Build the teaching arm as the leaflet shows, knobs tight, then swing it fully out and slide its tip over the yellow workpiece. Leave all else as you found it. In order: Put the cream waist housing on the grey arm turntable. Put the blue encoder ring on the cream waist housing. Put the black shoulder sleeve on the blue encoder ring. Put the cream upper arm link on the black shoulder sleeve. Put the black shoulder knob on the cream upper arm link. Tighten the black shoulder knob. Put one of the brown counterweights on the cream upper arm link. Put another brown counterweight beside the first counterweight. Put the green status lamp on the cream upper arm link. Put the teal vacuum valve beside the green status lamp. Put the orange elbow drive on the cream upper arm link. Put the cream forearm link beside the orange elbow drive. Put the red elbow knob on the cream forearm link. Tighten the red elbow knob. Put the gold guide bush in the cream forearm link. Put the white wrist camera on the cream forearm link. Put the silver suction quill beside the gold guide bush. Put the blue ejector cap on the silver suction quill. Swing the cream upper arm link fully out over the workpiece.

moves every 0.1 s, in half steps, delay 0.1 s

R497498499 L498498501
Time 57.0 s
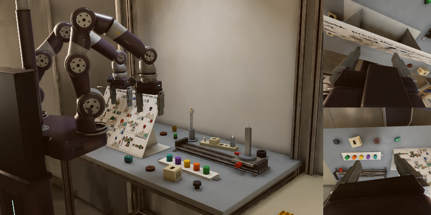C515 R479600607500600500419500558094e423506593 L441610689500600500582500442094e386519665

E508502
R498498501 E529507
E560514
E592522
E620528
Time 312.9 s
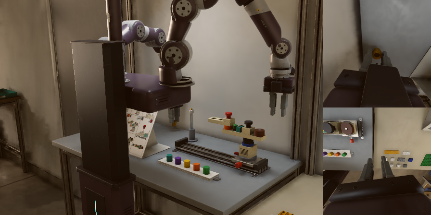C515 R593593559500600500585500447025e550481568 L506647732499600500424500435029e484530703

L500472483500510500500
L503444463500520500500
L506436441500528500500
L511442419499536501500
L514450411497542500500
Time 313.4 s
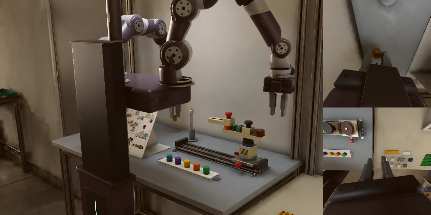C515 R593593559500600500585500447025e550481568 L507636722500600501414500449029e485520698

L514456405497548500500
L512460404497552500500
L511460403497554500500
L514458403499556499500
L518458404499558501500
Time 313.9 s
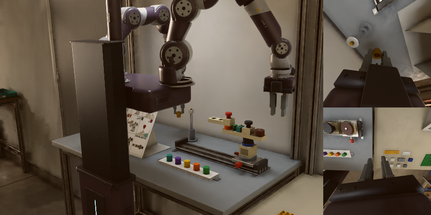C515 R593593559500600500585500447025e550481568 L512625696500600501400500494029e489504682

L524458407499560501500
L529460407497562500500
L535460407497562500500
L540460410497560500500
L545460414497558500500
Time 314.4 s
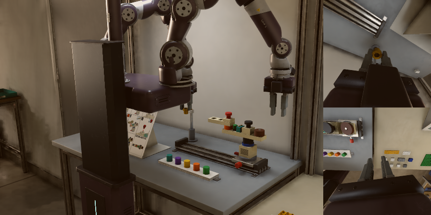C515 R593593559500600500585500447025e550481568 L520614671499600501413499550029e492494663

L546460418497558500500
L552460421497556500500
L557462421499552499500
L559462420499546499500
L556464423497540500500
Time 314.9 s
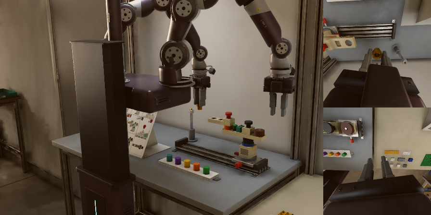C515 R593593559500600500585500447025e550481568 L535603649500600502450498586029e494489647

L550476428497534500500
L542494437499526499500
L527516456497518497500
L516530476497512497500
L506530489499506499500
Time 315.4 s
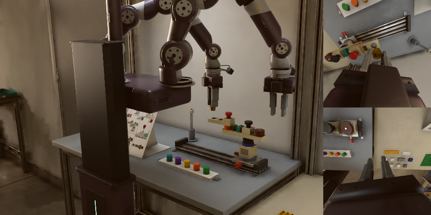C515 R593593559500600500585500447025e550481568 L546602633500600500473500596029e499493638

L499522493
hold
hold
hold
hold
L496506496
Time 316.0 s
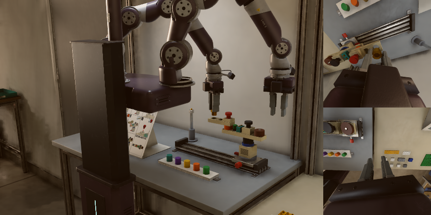C515 R593593559500600500585500447025e550481568 L547606632500600500475500597029e501496637

L496514493
L496516493
L496516496
L496514499
L496514499
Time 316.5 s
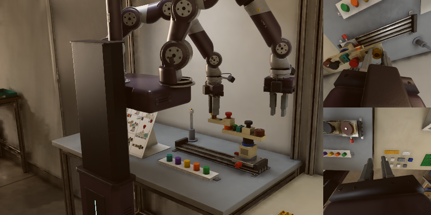C515 R593593559500600500585500447025e550481568 L547610631500600500475500597029e502499636

L496516499
hold
hold
hold
L499502501
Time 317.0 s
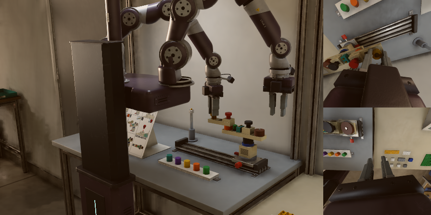C515 R593593559500600500585500447025e550481568 L546610631500600500475500597029e502499636

L499492501
L497492503
L496494504
L494498503
L494502500
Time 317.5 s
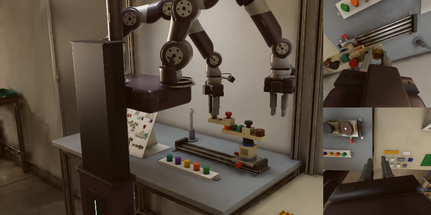C515 R593593559500600500585500447025e550481568 L546609631500600500475500597028e502498636

L496506499
L497506500
L497506500
L497506500
hold
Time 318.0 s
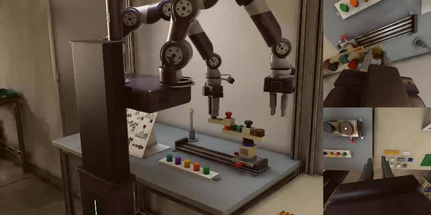C515 R593593559500600500585500447025e550481568 L546611631500600500475500597028e502499636

hold
hold
L499506501
L499514501500500500515
L499510501500500500510
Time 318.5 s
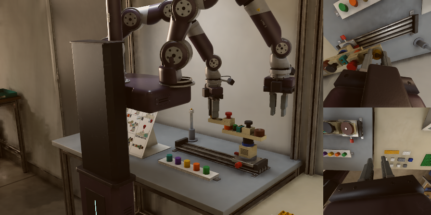C515 R593593559500600500585500447025e550481568 L546613631500600500475500597030e503500636

hold
L497498500
L496494501
L487474513500490500500
L476456532500478500500
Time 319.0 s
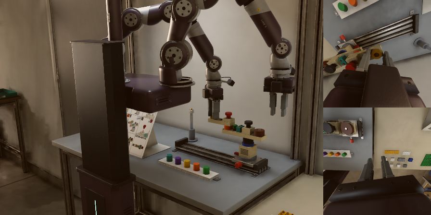C515 R593593559500600500585500447025e550481568 L546613632499600500474500596038e503501636

L458468558500464500500
L444492580500452500505
L438510594500444500500
L438520597501438501500
L438524591501432501500
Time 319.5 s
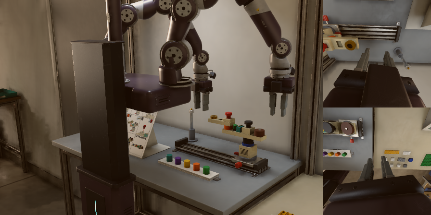C515 R593593559500600500585500447025e550481568 L533609651500600499436501577043e497493647

L437524587503426500500
L434520587503422500500
L434516590501420501504
L433516591501416501500
L431520593501412501505
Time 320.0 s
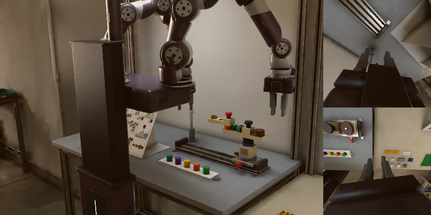C515 R593593559500600500585500447025e550481568 L517615675500600499401500515047e492494664

L434524590501410501500
L437526587501410501500
L440526590501408501500
L441526591503408500504
L438524589504408501500
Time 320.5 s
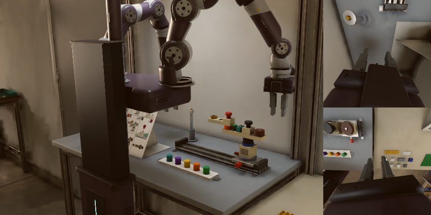C515 R593593559500600500585500447025e550481568 L500622700500600499425500434054e483498683

L437520587501408501500
L437518587501410501500
L437518590501412501500
L437520590501414501500
L437520593501418501500
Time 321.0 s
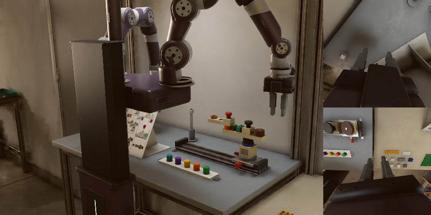C515 R593593559500600500585500447025e550481568 L484628724501600499501499400054e471506699

L437522593501422501500
L435522591503424503500
L438522589503428503500
L441524586503434500500
L447528583503444500500
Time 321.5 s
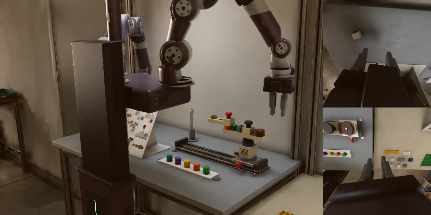C515 R593593559500600500585500447025e550481568 L467634749500600499567499425054e458517712

L454532579501452501500
L463538562501462501500
L471544542503472500500
L483542522503484500500
L493536507503492500500
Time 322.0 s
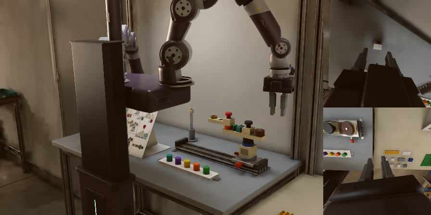C515 R593593559500600500585500447025e550481568 L457645766500600499589499455054e450535719

L497520500
hold
hold
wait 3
L501498499
hold
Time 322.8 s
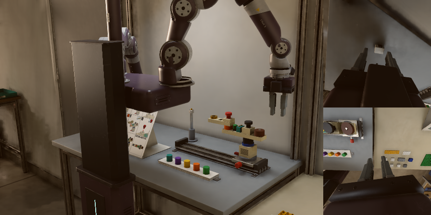C515 R593593559500600500585500447025e550481568 L457649766500600500590500457054e449540719

hold
hold
L506516494500496500496
L513532490500494500500
L510536493
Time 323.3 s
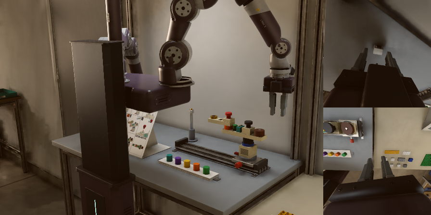C515 R593593559500600500585500447025e550481568 L458651765500600500591500458050e450542719

L503530497
L500518500
L500508500
L499502499
hold
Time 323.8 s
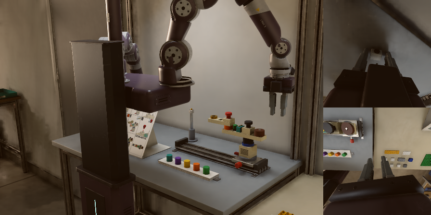C515 R593593559500600500585500447025e550481568 L459658765500600500591500459050e451549719

hold
L499498499500500500460
L499498499500500500460
L499498499500500500462
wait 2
L499496499
L499490499
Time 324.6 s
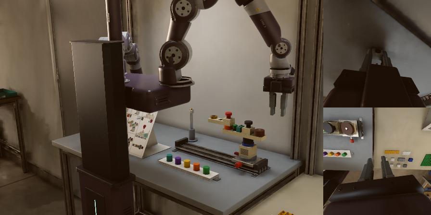C515 R593593559500600500585500447025e550481568 L459657765500600500591500459029e451549719

L499474499
L497460500
L497458500
L499468499
L500482500
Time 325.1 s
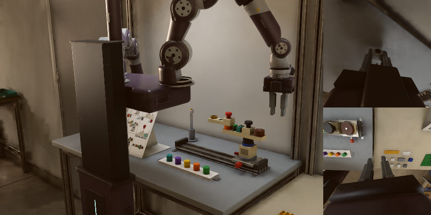C515 R593593559500600500585500447025e550481568 L459650765500600500591500459029e451541719

L500492500
hold
hold
L519490470500496500500
L539480442500492500500
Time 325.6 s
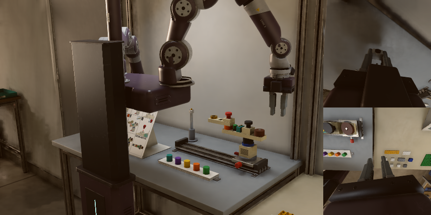C515 R593593559500600500585500447025e550481568 L459648766500600500591500459029e451539719

L550474426500488500500
L556472414500486500500
L559468411499484499500
L559466414499482499500
L559468414497480500500
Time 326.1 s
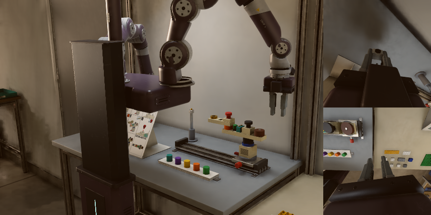C515 R593593559500600500585500447025e550481568 L473642746500600501595500470029e461524712

L557470413497478500500
L555468413499476499500
L553464414499476499500
L552464413499476499500
L553466411499476499500
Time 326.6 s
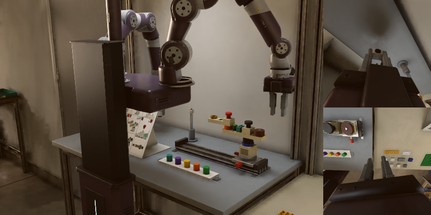C515 R593593559500600500585500447025e550481568 L489633723500600501600501491029e474511700

L555466413497474500500
L555466416497474500500
L556468414499474499500
L557466413499474499500
L557464413497472497500
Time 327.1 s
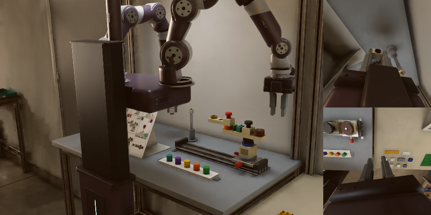C515 R593593559500600500585500447025e550481568 L504624699499600501599501516029e485501682

L556464411497472497500
L556466411499474499500
L556468411497474500500
L557468413497474500500
L557468413499476499500
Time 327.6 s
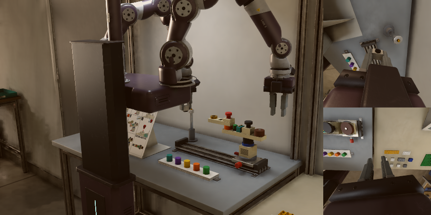C515 R593593559500600500585500447025e550481568 L520615675499600501591500540029e492494664

L560466410499476499500
L559464409499478499500
L562466411499478499500
L562470414499480499500
L557474416497482497500
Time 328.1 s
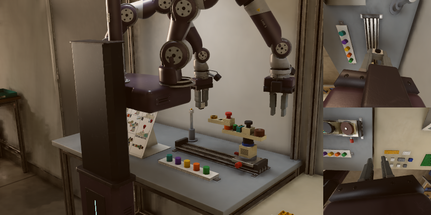C515 R593593559500600500585500447025e550481568 L537606651499600501580500560029e496492647

L552480418497484497500
L547490425499486499500
L540500435499488499500
L529518452499492499500
L516532470499496499500
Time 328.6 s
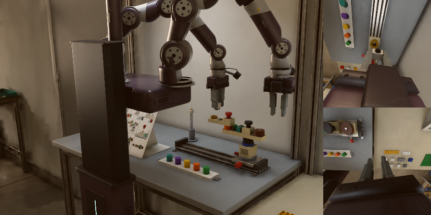C515 R593593559500600500585500447025e550481568 L552602630500600501571500571029e501497635

L506532483499498499500
L500524492
L497512497
hold
hold
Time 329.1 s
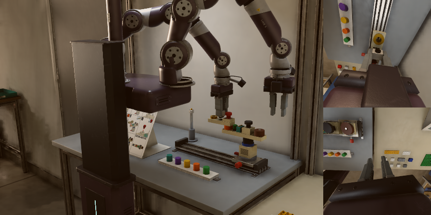C515 R593593559500600500585500447025e550481568 L554609625500600500569500572029e505503633

hold
L497498500
hold
L496498501
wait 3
L494508497
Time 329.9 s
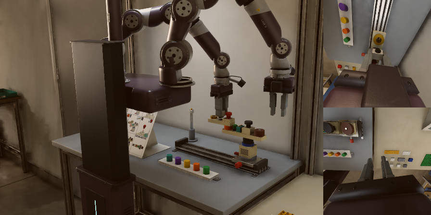C515 R593593559500600500585500447025e550481568 L554609625500600500569500572029e505503633

L492516497500498500500
L493520499
L497518500
L496512501
hold
